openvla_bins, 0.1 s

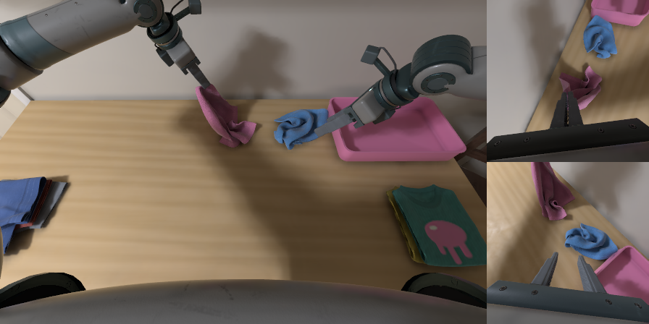R 226 -98 581, -35 22 91, 72 -56 41, 50. L -117 -238 637, 29 25 92, 52 77 -37, 4. Base. Head 0 57. Camera 1366, 0 -54 -84

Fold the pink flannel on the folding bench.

123 125 128 134 118 122 99 127 127 118 132 133 132 0 128 128 128 128 128
